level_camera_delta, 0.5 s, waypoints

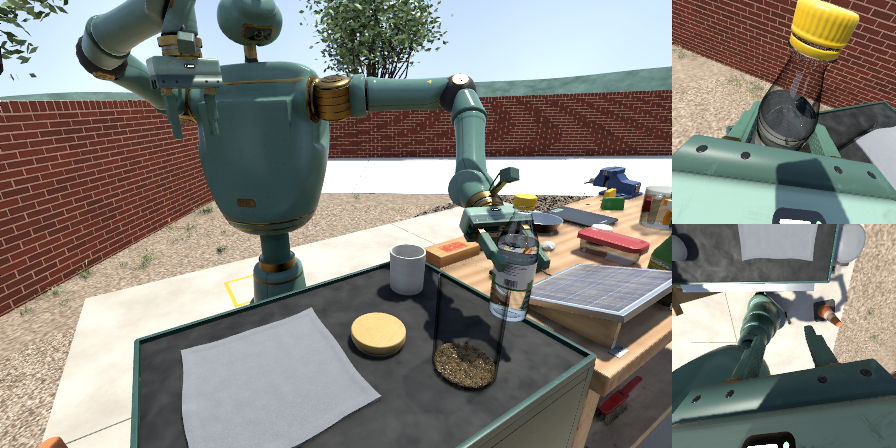R -262 42 640, 0 100 0, -75 0 -66, 56. L 293 258 489, 7 35 -93, -100 0 -7, 60. Camera 420, -1 35 94, 100 4 0

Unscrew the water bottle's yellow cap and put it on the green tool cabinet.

R520535464500500501500 L317473556499527500495
